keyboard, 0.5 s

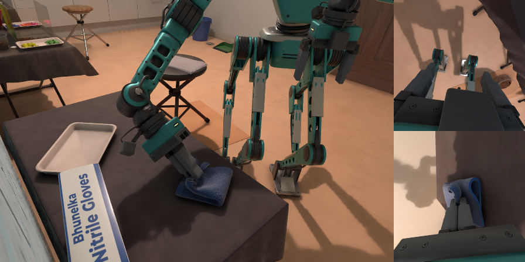R 14 397 422, 67 64 -39, -62 76 19, 6. L 316 228 610, 0 100 0, -100 0 6, 94. Camera 432, 3 56 83, 100 -5 0

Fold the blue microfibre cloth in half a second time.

R> d2 r2 i5 j15 z33
